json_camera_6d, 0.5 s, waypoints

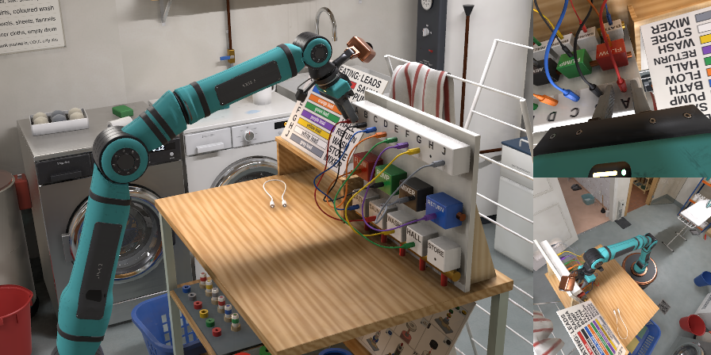R 225 -167 1982, 49 71 50, -41 -32 85, 29. Camera 932, -4 -93 -37
{"arm": {"position": [0.225, -0.167, 1.982], "rotation": [-0.769, 0.626, -0.133, -0.408, -0.320, 0.855], "gripper": 0.029}}

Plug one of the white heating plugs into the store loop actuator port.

{"arm": {"position": [0.145, -0.163, 1.993], "rotation": [-0.802, 0.588, 0.103, -0.143, -0.356, 0.923], "gripper": 0.029}}
